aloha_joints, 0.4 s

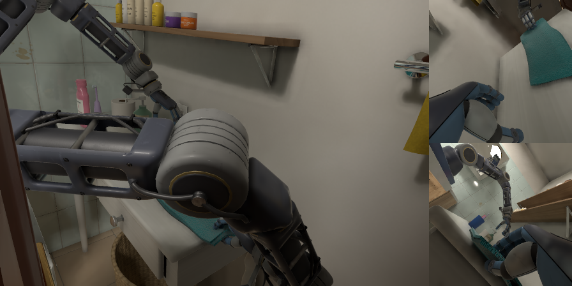R joints 49 79 18 73 44 96 -148, 630 -259 775, 3 79 -62, 2 62 79, 11, tips 13 24 105, 18 50 106, 3 46 106, -10 50 102. L joints 41 43 40 101 20 29 -88, 727 147 892, 3 -1 -100, -53 84 -3, 55, tips 13 -5 104, 17 -73 105, 4 -73 105, -10 -74 103. Torso joints 485. Camera 259 -616 1200, 63 68 -38, 76 -65 8
[0.719, 0.757, 0.694, 1.771, 0.355, 0.511, -1.540, 0.69, 0.013, -0.005, 0.104, 0.017, -0.073, 0.105, 0.004, -0.073, 0.105, -0.010, -0.074, 0.103, 0.855, 1.379, 0.322, 1.279, 0.762, 1.681, -2.578, 0.14, 0.013, 0.024, 0.105, 0.018, 0.050, 0.106, 0.003, 0.046, 0.106, -0.010, 0.050, 0.102, 0.485]

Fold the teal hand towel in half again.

[0.719, 0.757, 0.693, 1.771, 0.355, 0.511, -1.540, 0.69, 0.013, -0.005, 0.104, 0.017, -0.073, 0.105, 0.004, -0.073, 0.105, -0.010, -0.074, 0.103, 0.859, 1.380, 0.321, 1.270, 0.760, 1.689, -2.573, 0.00, 0.013, 0.033, 0.105, 0.018, 0.039, 0.105, 0.003, 0.039, 0.105, -0.010, 0.043, 0.102, 0.485]
